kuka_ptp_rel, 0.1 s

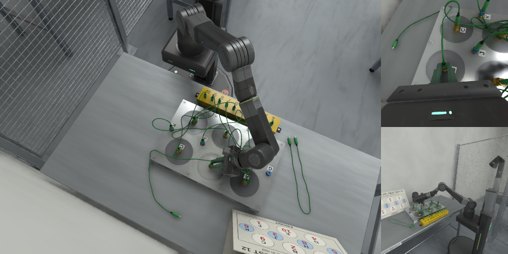R joints -50 68 43 -35 91 127, 609 374 83, 23 -62 -75, -94 -34 0, 12. Torso joints 431. Base. Camera 909 418 1195, -34 -17 -93, -44 90 0

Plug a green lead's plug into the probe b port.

PTP_REL {A1 -0.02, A2 0.05, A3 -0.03, A4 0.00, A5 0.00, A6 0.02}
GRIP(0.0)
